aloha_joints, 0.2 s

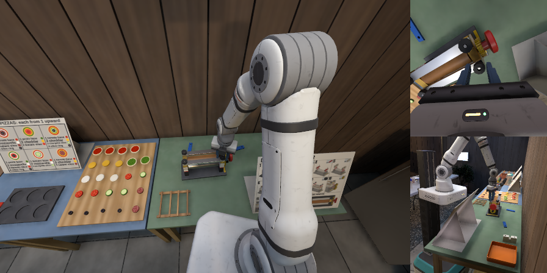R joints -24 27 127 0 26 -150, 437 168 152, 0 0 -100, -9 -100 0, 36. Torso joints 602. Base. Camera -1 166 810, 64 13 -76, 20 -98 0
[-0.419, 0.472, 2.217, -0.004, 0.448, -2.625, 0.32, 0.602, 0.000, 0.000, 0.000]

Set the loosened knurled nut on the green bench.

[-0.418, 0.473, 2.216, -0.008, 0.449, -2.142, 0.32, 0.602, 0.000, 0.000, 0.000]
